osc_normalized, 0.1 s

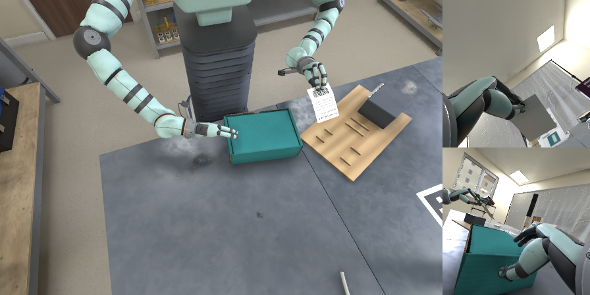R 538 -69 837, -4 74 -67, 62 55 56, 56, tips 13 5 104, 18 74 105, 3 73 105. L 494 238 928, 97 -9 -23, -24 -6 -97, 0, tips 12 -34 104, 17 -41 105, 3 -43 104. Base. Camera 928 -170 1483, -47 9 -88, 22 97 -2

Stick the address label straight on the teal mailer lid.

[0.000, 0.000, 0.000, 0.000, 0.000, 0.000, -0.39, 0.000, 0.000, 0.000, 0.000, 0.000, 0.000, 0.000, 0.000, 0.000, 0.010, -0.085, -0.004, -0.009, -0.004, -0.027, 0.99, 0.000, 0.000, 0.000, 0.000, 0.000, 0.000, 0.000, 0.000, 0.000, 0.000, 0.000, 0.000]
